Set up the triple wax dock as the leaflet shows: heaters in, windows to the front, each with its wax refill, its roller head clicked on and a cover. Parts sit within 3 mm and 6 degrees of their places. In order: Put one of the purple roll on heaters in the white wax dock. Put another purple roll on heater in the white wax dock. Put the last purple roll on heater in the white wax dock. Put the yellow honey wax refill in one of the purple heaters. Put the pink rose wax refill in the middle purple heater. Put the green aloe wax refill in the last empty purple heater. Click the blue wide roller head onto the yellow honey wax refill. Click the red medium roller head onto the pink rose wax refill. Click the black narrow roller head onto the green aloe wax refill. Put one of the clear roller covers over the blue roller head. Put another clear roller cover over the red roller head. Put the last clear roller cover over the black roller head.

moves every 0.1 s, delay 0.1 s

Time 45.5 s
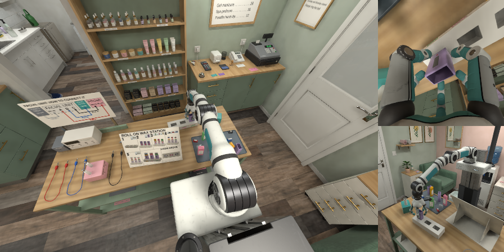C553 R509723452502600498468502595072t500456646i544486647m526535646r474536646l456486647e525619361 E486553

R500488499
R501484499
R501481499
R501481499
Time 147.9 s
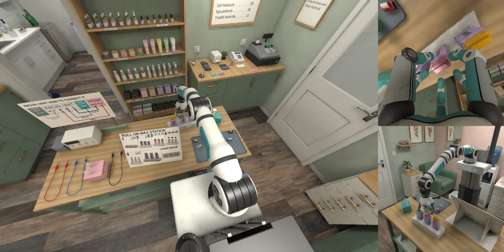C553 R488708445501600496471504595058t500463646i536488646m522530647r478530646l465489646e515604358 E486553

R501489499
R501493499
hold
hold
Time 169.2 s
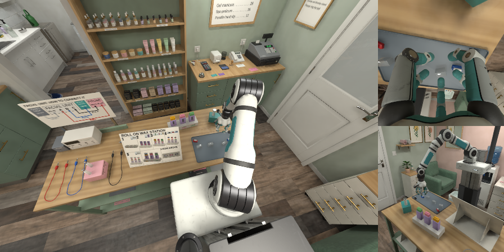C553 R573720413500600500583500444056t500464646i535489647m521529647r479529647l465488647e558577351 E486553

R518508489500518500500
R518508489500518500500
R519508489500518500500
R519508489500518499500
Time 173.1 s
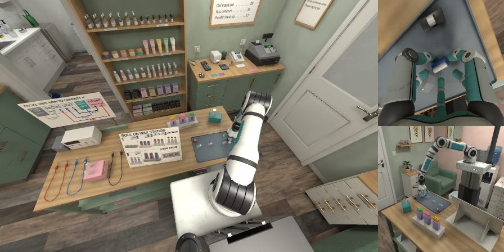C553 R595743401500600500519500402056t500464646i535489647m521529647r479529647l465488647e574593352 E486553

R499504499
R499504499
R499503499
R500501500
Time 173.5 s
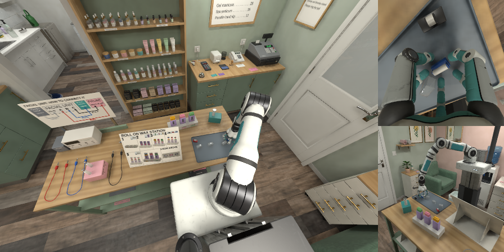C553 R595745401500600500519500402056t500464646i535489647m521529647r479529647l465488647e574595353 E486553

R500501499
R500501499
R499501499
R499501499
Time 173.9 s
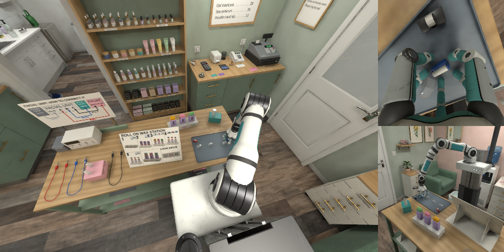C553 R595746402500600500519500402056t500464646i535489647m521529647r479529647l465488647e574596353 E486553

hold
hold
R500499499
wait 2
Rt500503500i497501500m498497500r502497500l503501500
Rt500506500i493502500m496494500r504494500l507502500
Rt500509500i490503500m494492500r506492500l510503500
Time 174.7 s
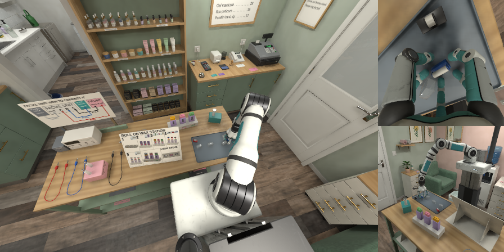C553 R595747402500600500519500402055t500465646i534489647m521529647r479529647l466489647e574596353 E486553

Rt500511500i489504500m493491500r507491500l511504500
Rt500511500i488504500m493490500r507490500l511504500
Rt500511500i500500499m493490500r507490500l500500499
Rt500501500i495501498m499498499r501498499l505501498
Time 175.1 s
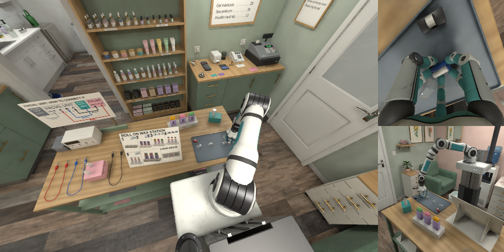C553 R595746402500600500519500402032t500476646i527492648m514520647r486520647l473492648e574596353 E486553

Rt500500498i491502495m498497496r502497496l510502495
Rt500500497i488503495m498497495r502496495l513504495
Ri488503495
Rr502497498
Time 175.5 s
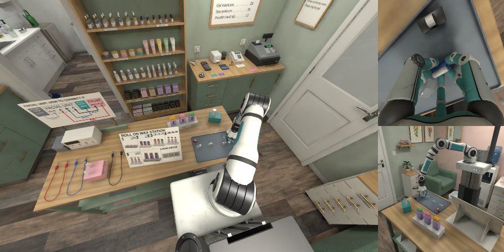C553 R595747402500600500519500402022t500480645i526492647m511515644r489515644l474492647e574596353 E486553

hold
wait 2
Rt500503499i484504493m496495497r504494497l515504493
Rt500504498i483505492m495493496r505493496l517505492
R500495499t500504498
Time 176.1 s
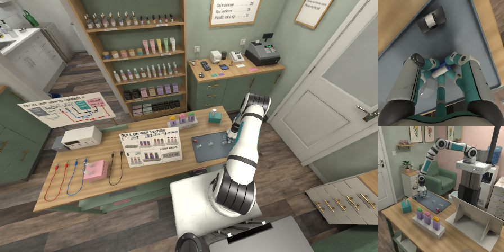C553 R595747402500600500519500402020t500481644i526492647m510514643r490514644l474492647e574596353 E486553

R500488499i482505492
R498478500500499499500l517505492
R494471501500496500500
R491468502500493500500i483505492
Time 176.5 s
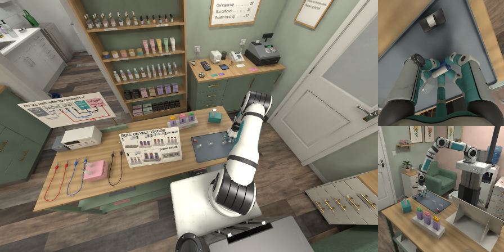C553 R594742402500600500520500402018t500482643i526492647m509514643r491514643l474493647e573592352 E486553

R488467502500489500500
R486469503500486500500r503493496
R484474504500483500500
R483478505500482500500
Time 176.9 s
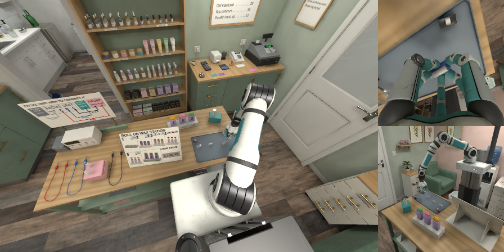C553 R590728403500600500535500406018t500482643i526493647m509514643r491514643l474493647e569581350 E486553

R482479505499481501500
R480481504499481501500
R479484504500481500500m497494497
R477488503500481500500
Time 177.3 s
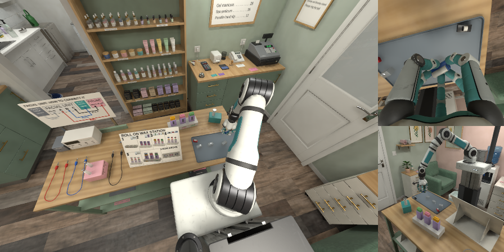C553 R582720406500600500559500420018t500482643i526493647m509514643r491514643l474492647e564575348 E486553

R476490503500482500500i482504492
R475492504500482500500
R476492506500481501500
R476492505500481501500
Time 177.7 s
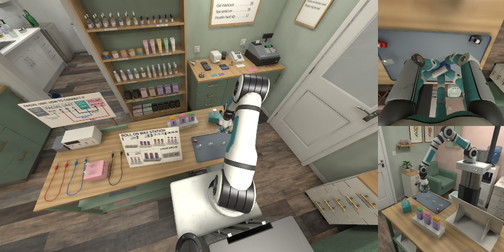C553 R571715407501600500580499439018t500482643i526492647m509514643r491514643l474493647e558571348 E486553

R476491505500482500500
R476491504500482500500
R477491504500481501500
R477492505500481501500
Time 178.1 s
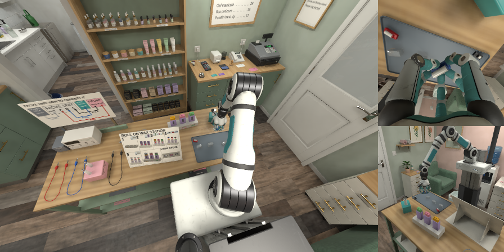C553 R561712410500600500593500464018t500482643i526492647m509514643r491514643l474493647e552569347 E486553

R477493505501482500500l517504492
R476493504501482500500m497493496
R476492504500481500500
R476491504500481500500
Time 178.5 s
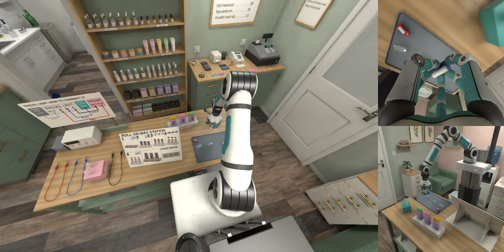C553 R551709412500600500600500492018t500482643i526492647m509514643r491514643l474492647e546568347 E486553

R476491505500482501500
R476491505500482501500
R477491505500481500500
R476491505500481500500
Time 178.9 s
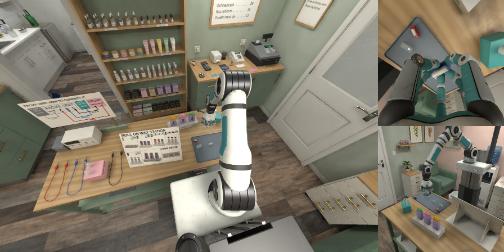C553 R540706415500600500598500520018t500482643i526492647m509513643r491513643l474492647e541567346 E486553

R476492506500482500500
R476493506500482500500
R475494507500481500500
R474495508500481501500l518504492
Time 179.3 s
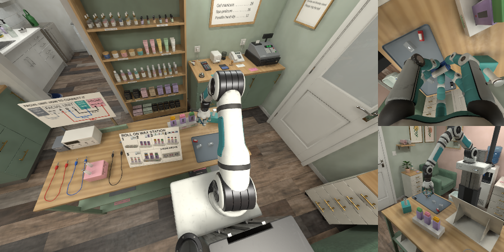C553 R530703417500600500589500546018t500482643i526492647m509513643r491513643l474492647e535567346 E486553

R473496507500481501500
R472496507500482500500t500503499
R471497507500482500500m498493497
R471498508500481501500r502493496
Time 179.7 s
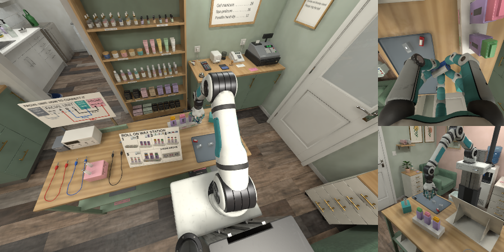C553 R518701421500600500572500569018t500482643i526492647m509513643r491513643l474492647e529569347 E486553

R471498508501481501500m498493496
R470499508501481500500
R470499508500482500500
R471498508500482500500
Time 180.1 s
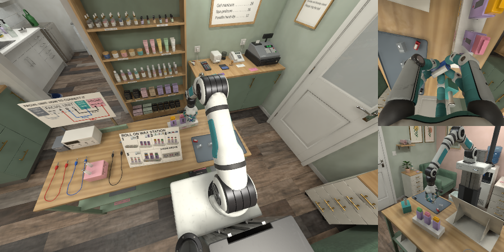C553 R504701425500600500549500587018t500482644i526492647m509513643r491513643l474492647e523573348 E486553

R471498508500481500500
R472498508500481501500m498494497
R472498509500481501500
R472497509501482500500
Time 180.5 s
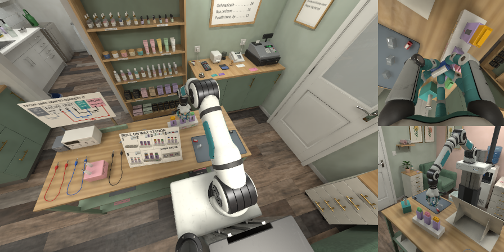C553 R491700429500600500523500597018t500482644i526492647m509513643r491513643l474492647e517578349 E486553

R471497509501482500500
R471499509499482501500
R473502510497482501500t500504498
R476504511496484500500
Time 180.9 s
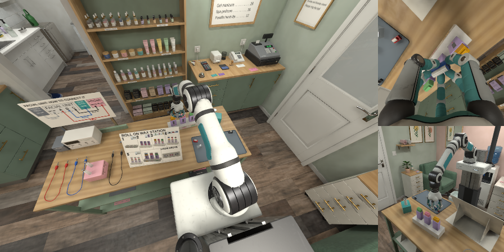C553 R478700433500600499495501600018t500482644i526492647m509513643r491513643l474492647e511586351 E486553

R479506510495487499500r502494497
R482507509494489500500
R487507507494492500500
R493505504496495500500
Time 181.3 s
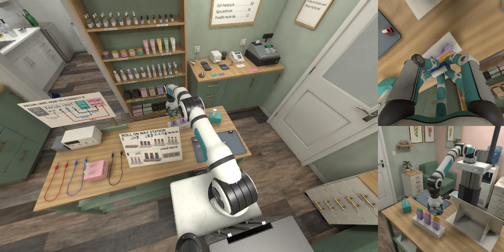C553 R468702437502600491474509596018t500482644i526492647m509513643r491513643l474492647e506605355 E486553

R498502500498497500500i482504492
hold
R502499498
hold
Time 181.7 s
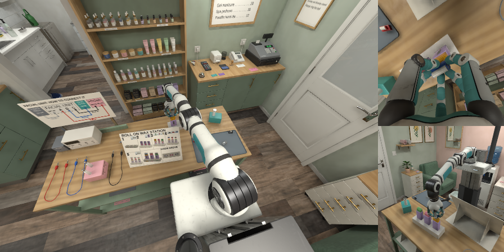C553 R466704438503599487469513594018t500482644i526492647m509513643r491513643l474492647e505621355 E486553

Ri482504491m499493497
hold
hold
R503498497
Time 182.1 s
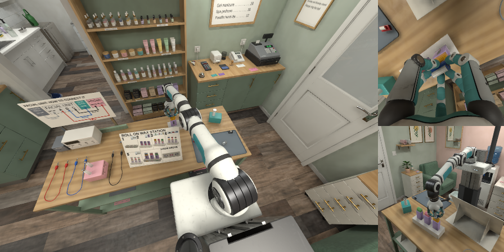C553 R466704439503599487469513594018t500482644i526492647m510513643r491513643l474492647e505621355 E486553

R504498497
R504498498
hold
hold
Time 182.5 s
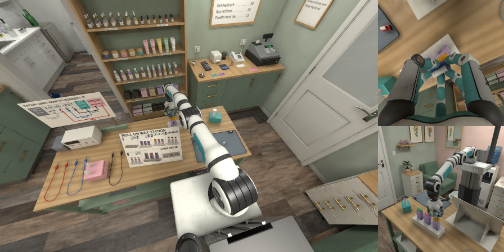C553 R467704439502599487470513594018t500482644i526492647m510513643r491513643l474492647e506619355 E486553

hold
R501500497500500499500
R501502496500501498500
R501503496
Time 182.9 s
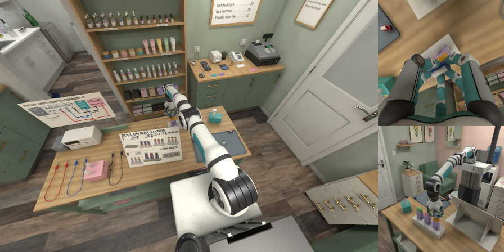C553 R466705438504599487470513594018t500482644i526492647m510513643r491513643l474492647e505620355 E486553

R502503497m498494497
R503503497
R502502497
R502501498
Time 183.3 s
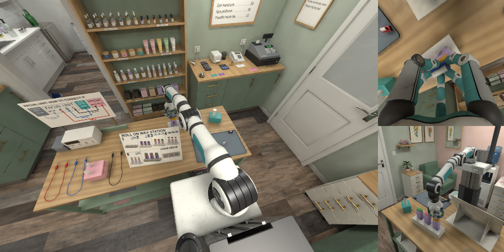C553 R467706438504599487471513595018t500482644i526492647m510513643r491513643l474492647e505621355 E486553

R502501498
R502501498
R502500498
R502500498
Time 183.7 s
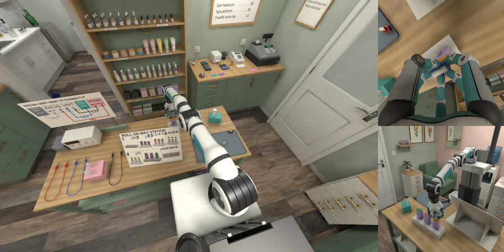C553 R466708438504599487471513595018t500482644i526492647m510513643r491513643l474492647e505623355 E486553

hold
R502500497
R502500497
R502500498m499494497r501494498
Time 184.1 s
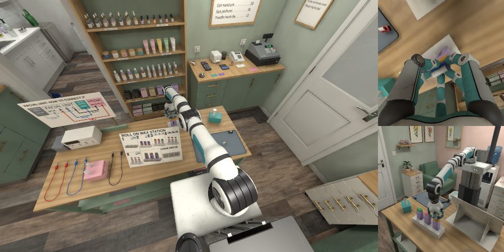C553 R466708438504599487471513595018t500482644i526492647m510513643r491513643l474492647e505623355 E486553

R502501498
R502502497
R502502497r501494497
R502498498
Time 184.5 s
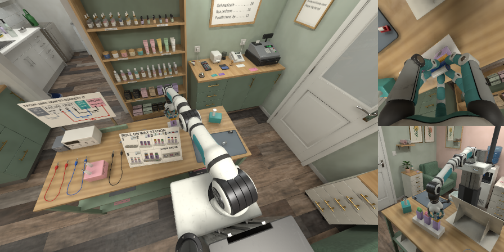C553 R466708438504599487471513595018t500482644i526492647m510513643r490513644l474492647e505624355 E486553

hold
Rr502494497
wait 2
Rl518504491
Rt499506496i479504490m497492495r503492495l521505489
R502499498t499509495i476505487m495489493r505489493l525506487
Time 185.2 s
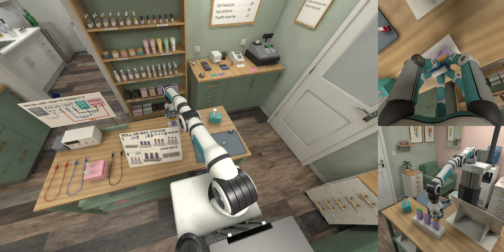C553 R466708438504599487471513595018t500482644i526492647m510513643r490513644l474492647e505624355 E486553

R502500498i475506487m494488492r506488492l525506486
hold
R502500497
R502501498l525505487
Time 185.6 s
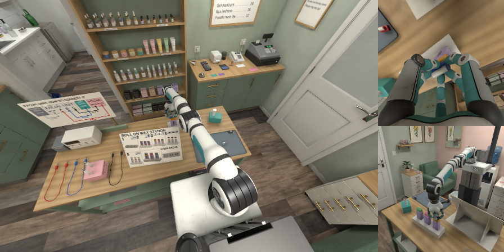C553 R466708438504599487471513595017t500482643i525492647m509513643r491513643l475492647e505625355 E486553

R502501498
R502502497
hold
R502503497
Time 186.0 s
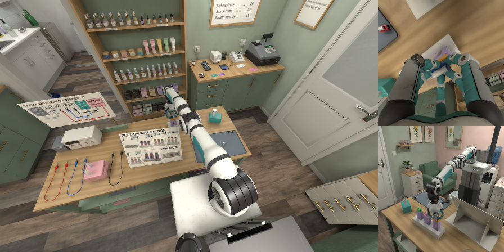C553 R466708438504599487471513595017t500482643i525492647m509513643r491513643l475492647e505627355 E486553

hold
R503503497
R503503497
R502504497
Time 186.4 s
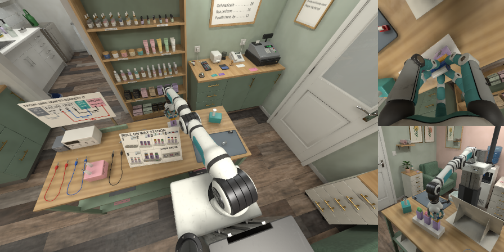C553 R466709438504599488471513595017t500482643i525492647m509513643r491513643l475492647e505628355 E486553

R502504497
R503505496
hold
R502505497
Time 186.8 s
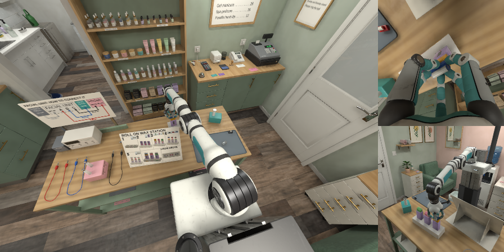C553 R466709438504599488471513595017t500482643i525492647m509513643r491513643l475492647e505628355 E486553

R502506497
hold
hold
R502507496
Re500499499
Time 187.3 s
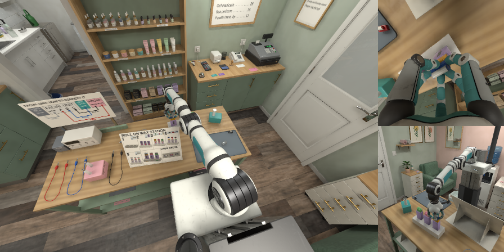C553 R466709439504599488471513595017t500482643i525492647m509513643r491513643l475492647e505629355 E486553

R502507497
R502499498t499509495m496489493r505489493
hold
hold
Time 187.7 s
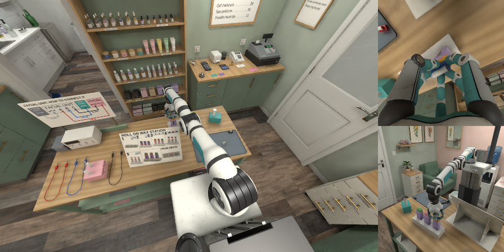C553 R466709438504599487471513595017t500482643i525492647m509513643r491513643l475492647e505629355 E486553

hold
hold
hold
R502499497
R502498496
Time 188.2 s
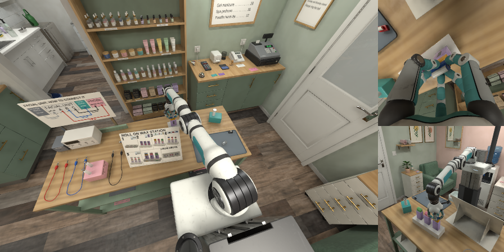C553 R466709438504599487471513595017t500482643i525492647m509513643r491513643l475492647e505629355 E486553

R502497497
R502496497
R502495498
R502495498
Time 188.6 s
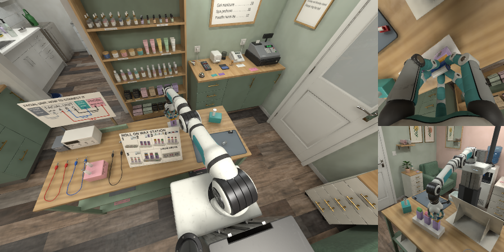C553 R467709438504599487471514595017t500482643i526492647m509513643r491513643l475492647e505625355 E486553

R502497497
hold
hold
hold
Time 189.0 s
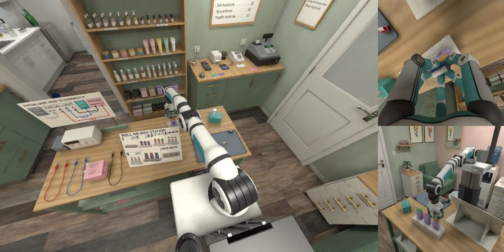C553 R466708438504599487471513595017t500482643i526492647m509513643r491513643l475492647e505623355 E486553

hold
Rt499509495i475505486m497488494r504489494l525506487
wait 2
R502500498
R503501498
R503502497
R502501497
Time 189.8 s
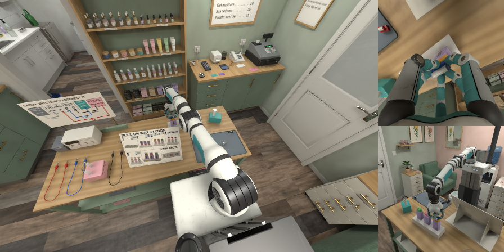C553 R467709438504599487471513595017t500482643i525492647m509513643r491513643l475492647e505624355 E486553

hold
R502500497t499507496i480504490m498491495r503491495l519504490
Rt500502499i493502498m499497499r501497499l507502498
Rt500499500i501500500m500501500r500501500l500500501
Rm501501500l499500500
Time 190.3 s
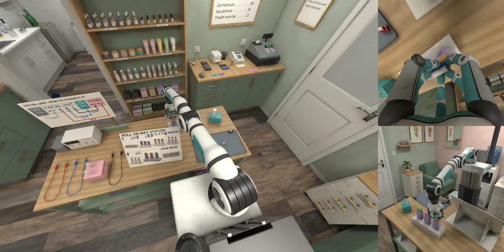C553 R466709438504599487471513595018t500481644i526492647m509513643r491513644l474492647e505625355 E486553

Rt500499500r499501500
Rt500499500i500499500m501501500l499499499
Rt500497500i502499500m502502500r498502500l498499499
Rt500491501i506497499m507509501r493509501l494497499
Rt500489502i508497499m509511502r489514502l492497499
Rt500490502i505498500m509512503r487516503l495498500
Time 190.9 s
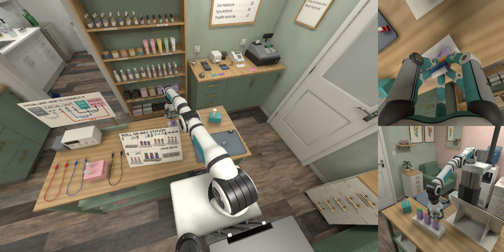C553 R466709438504599487471513595025t500477644i529491647m511516643r489516643l471491646e505625355 E486553

Rt500494502i501500500m507509503r488515503l499499500
Rm503504502r497504502
Rt500498501r501498501
R502494498i499500500r503496500
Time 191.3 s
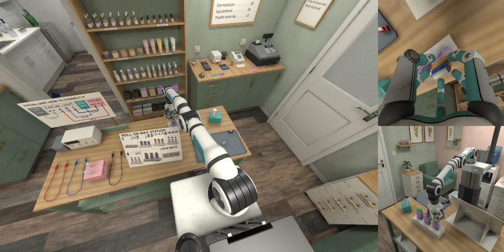C553 R467709438504599487471513595055t500467646i533489646m520528646r477532646l466489646e505625355 E486553

R502490498
R502484498502500501500
R502479497504500501500
R502476497506500502500
